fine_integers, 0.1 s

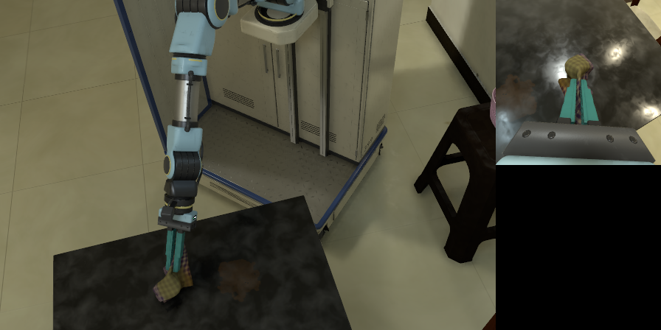R 348 -904 803, 19 -62 -76, -95 -30 1, 7. Camera 951 -1267 1950, -42 47 -77, 82 56 -10
34760,-90435,80276,21109,-15418,7670,737

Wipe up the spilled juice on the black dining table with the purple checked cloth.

31918,-93724,79954,20309,-16035,7398,644
